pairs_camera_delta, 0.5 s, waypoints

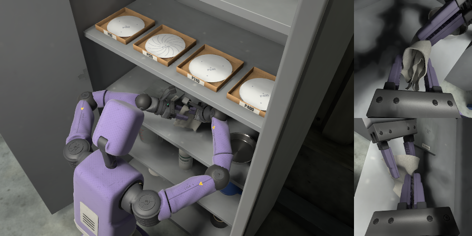R 61 -29 1322, -48 -10 87, 32 -94 7, 3. L 32 -16 1358, 91 26 32, 2 75 -66, 34. Camera 1110, 0 -66 -75

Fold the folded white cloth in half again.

R: position x=-1 y=+0 z=-1 grip=+2 | L: position x=-3 y=+0 z=-1 rotation rx=+0.1 ry=-0.3 rz=-0.4
